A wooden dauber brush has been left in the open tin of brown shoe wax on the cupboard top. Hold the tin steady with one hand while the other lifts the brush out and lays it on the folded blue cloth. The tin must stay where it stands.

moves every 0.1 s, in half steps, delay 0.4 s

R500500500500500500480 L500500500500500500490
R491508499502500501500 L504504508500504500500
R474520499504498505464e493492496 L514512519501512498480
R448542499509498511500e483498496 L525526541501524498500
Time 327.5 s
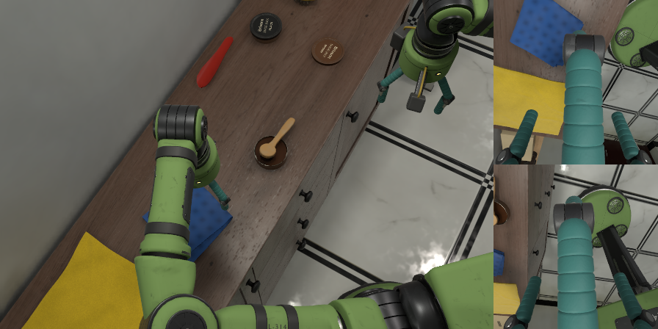C565 R564704376500600500597500523102e629669366 L467716338501600500597499524102e469667268

R423562499516496516470 L538540562502536497490
R403584498520496521500 L549552581504546498500
R392600496521496523469 L554560592505554496489
R387608497522496524500 L558566597506556494500
R384612497524496526470 L557570595506558494489
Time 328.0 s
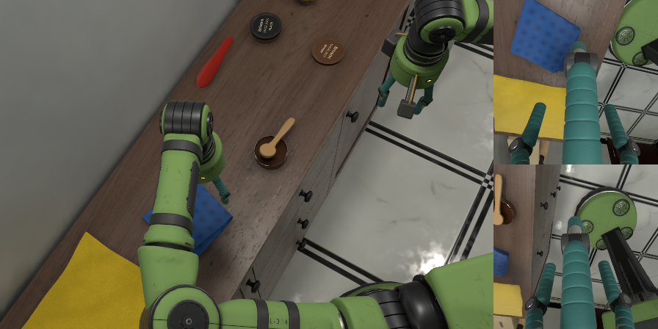C565 R557709376495600505597503524051e627670366 L471720344501600500599499512074e470665274

R384612497524494526500 L556576593506558494500
R386612498524494526500 L555580590506558494500
R391616502523494527500 L553586586506558494500
R395620502523496527500 L549588581506556494500
R408618501522496524500 L541590568505554496500
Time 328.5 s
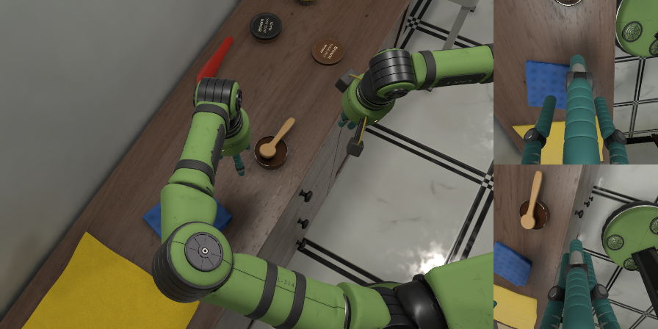C565 R533732375479595521595515529002e615680366 L483734364505600502596496471053e474664294

R423610499521496523500 L532590553505550496500
R445592499517496518500 L521578533505540496500
R468570501513496513500 L511558517506528499500
R484542502509498508500 L506534506506516499500
L502516501503508499500
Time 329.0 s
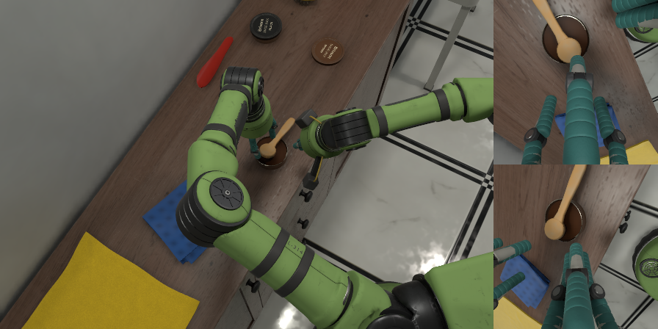C565 R511757376462586535590526535002e602696362 L493753380509600501576494435053e479673313

R500506500501500503500 L501506498
hold
hold
hold
R500504500
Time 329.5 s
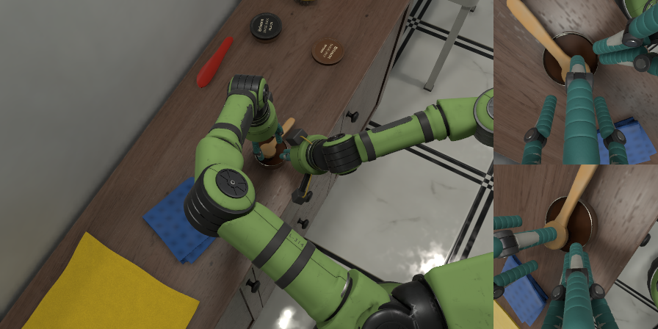C565 R507766376456581539588529539002e599702360 L495761382511599502566494425053e480678316

R499518502
R496534502
R496546502
R498546503
R500538500
R502528501
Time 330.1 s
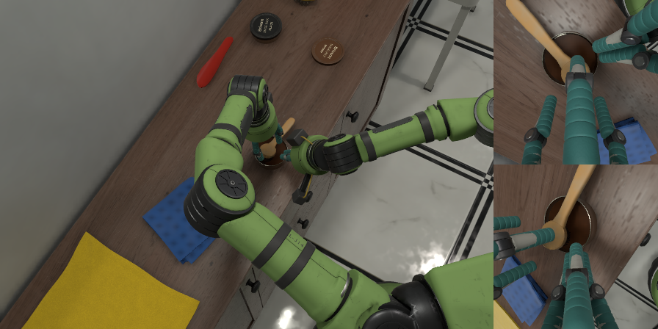C565 R507768376456581539588529538002e599704360 L495761382511599502566494425053e480677316

R501520498
R500520500
hold
hold
L498506503
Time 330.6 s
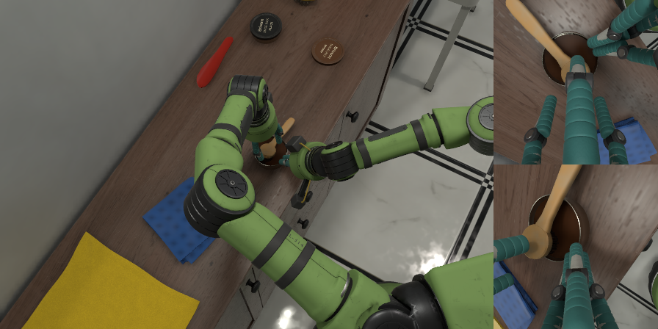C565 R507775376455580539587530539002e598708359 L495761382511599502566494425053e480677316

L501520503
L502538504e507508512
L502550504e514504519
L504550505e519498525
R498514503 L501542506e519496522
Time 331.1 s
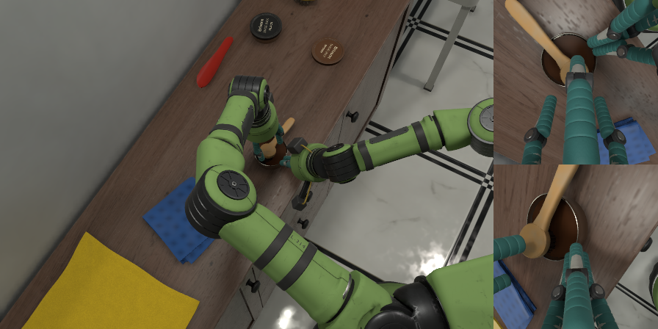C565 R507776376455580540587530539002e598708359 L495761381511599502566495425053e480678316

L499530504e515496517
L498518503
hold
hold
hold
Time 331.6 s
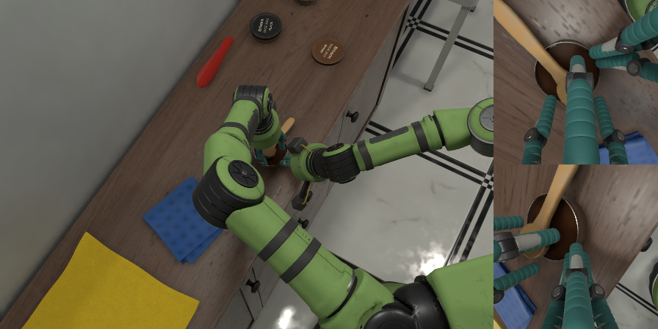C565 R507776376455580540587530539002e598708359 L496770382511599502566494425053e483678321

L496502502500498500477
hold
hold
hold
R499514502
hold
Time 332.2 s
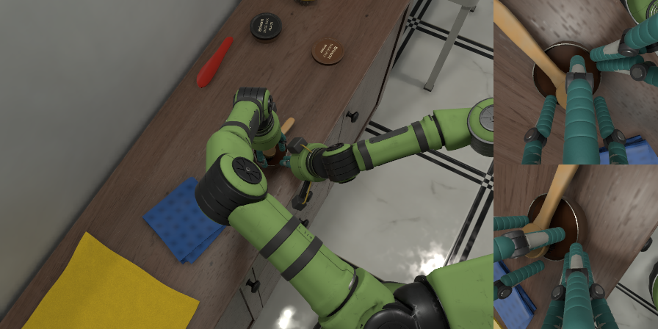C565 R507776376455580540587530539002e598708359 L496771382510599502567495426041e483678321

hold
hold
hold
L498504503
L497506505
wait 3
L496496502
R498514503 L491484499
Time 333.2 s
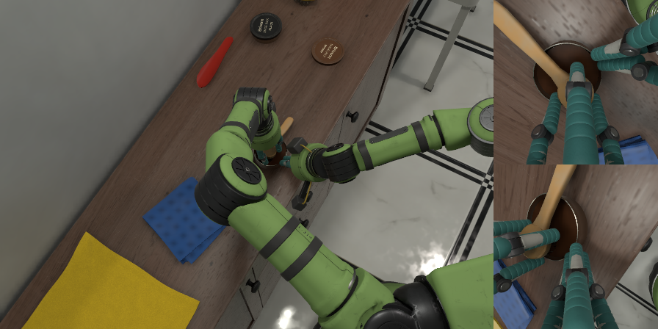C565 R507776376455580540587530539002e598708359 L496771382511599502567495426038e483678321

L476466486
L458452469
L437450451501502498500e463468432
L419456434502500497500
L406470421503500495500
L400480412505500496500
L397490405
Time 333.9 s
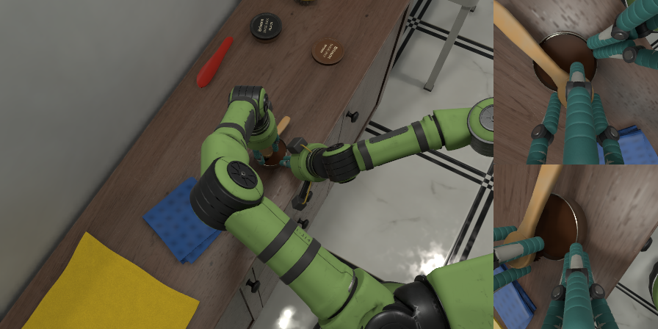C565 R507776376455580540587530539002e598708359 L492765379510599503567495426038e479674314

L396498404504500498500
L395504406502500497500
L392510409505500496500
L396516414505500496500
L403524418
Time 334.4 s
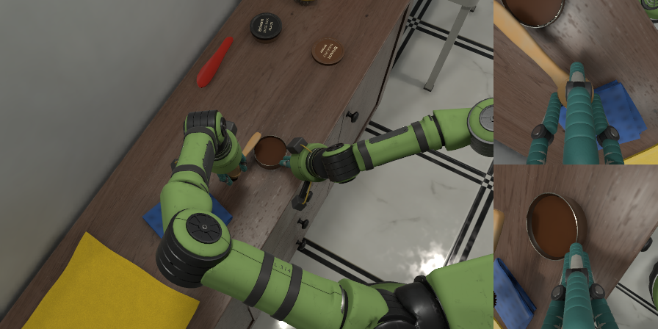C565 R507776376455580540587530539002e598708359 L472758360512599507567497426038e468675290

L415530426502500497500
L428534438
L448534456
L467528473
L483518489
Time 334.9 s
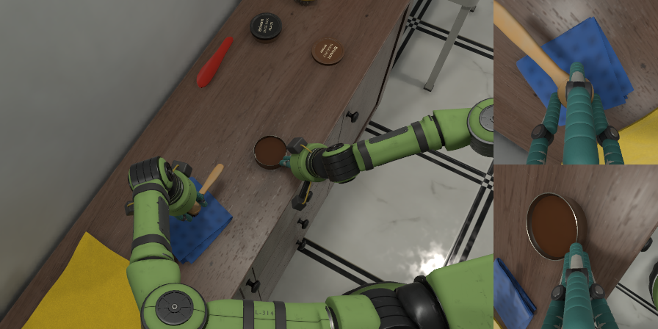C565 R507776376455580540587530539002e598708359 L451760341515598511567498425038e463687269

hold
hold
L496504502
hold
hold
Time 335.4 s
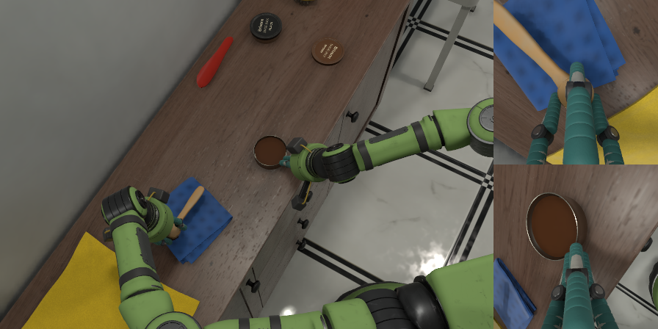C565 R507776376455580540587530539002e598708359 L442766333516598511567497425038e462693265

L496510502
L498520503499500502500
L497528505
L497530505497500501500
L497524505
L496516502
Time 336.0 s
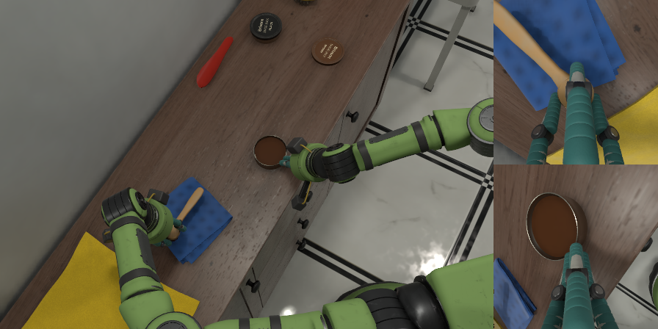C565 R507776376455580540587530539002e598708359 L442767332516598511567498425038e462693265

L496510502
hold
R499514502 L498506503499500502500
hold
hold
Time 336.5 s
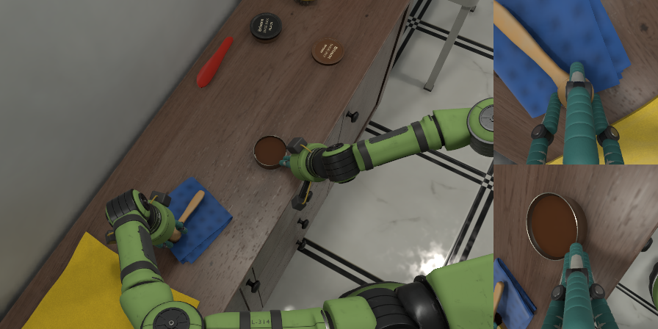C565 R507776376455580540587530539002e598708359 L442771333515598510567497425038e462691268

hold
L497504501498500499514
L497504501498500499513
hold
L498502503
R499506502 L496494502
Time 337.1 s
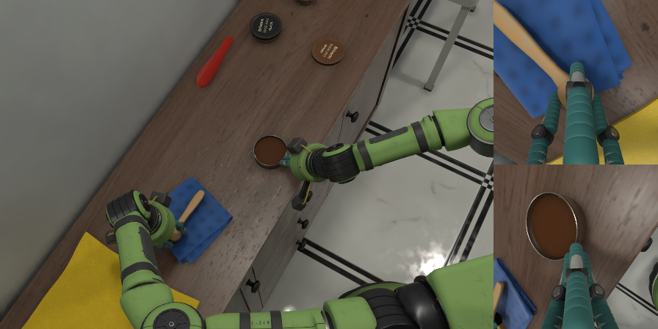C565 R507776376455580540587530539002e598708359 L442771333515598510566498425038e462691268

R500492500 L496478499
R502468497498500499518 L495456497500500500510
R507440493 L500432493
R517422485500500500540 L509416489
R527418477500500500531 L521408487
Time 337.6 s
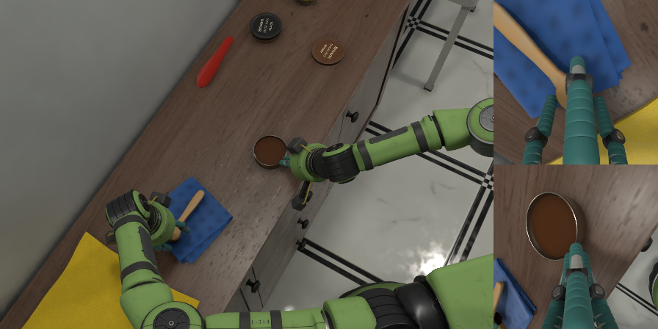C565 R507776376455580540587530539002e598708359 L442771333515598510566497425051e462691268

R528426476500500500530 L525420488
R526444479 L527438489
R520464484 L521460490
hold
hold
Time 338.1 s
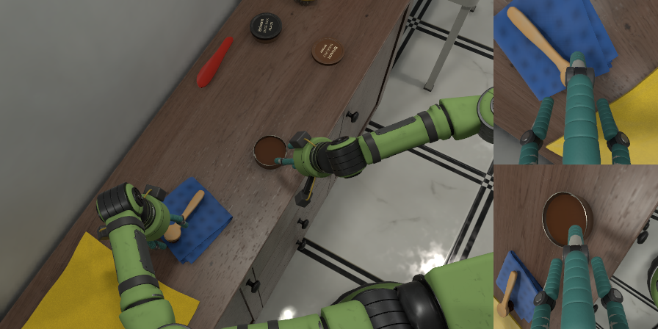C565 R510763373455580539587530539055e603698363 L443755331515598510566498425061e463701260

hold
L502500501
hold
hold
L500500500
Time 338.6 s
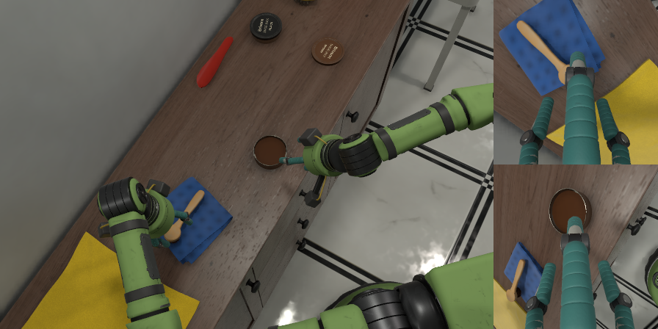C565 R513756371455580539587530539061e605694364 L446748330515598510567497425061e463705259

hold
hold
R500500500
hold
hold
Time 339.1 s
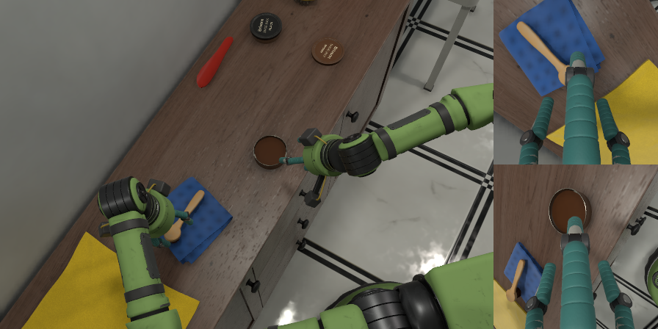C565 R513756371456581539587530538061e605694364 L446748330515598510566497425061e463704260

hold
hold
hold
hold
hold
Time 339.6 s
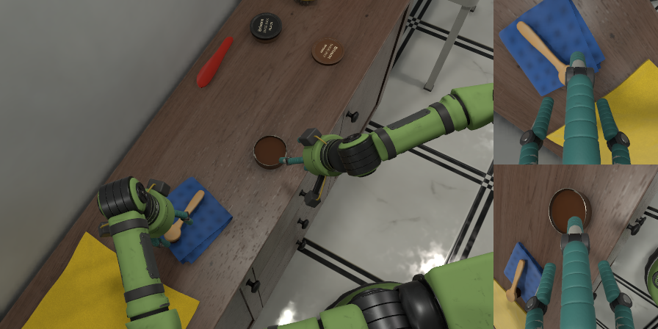C565 R513757371456581539587530538061e605694364 L446748330515598510566497425061e463704260

done
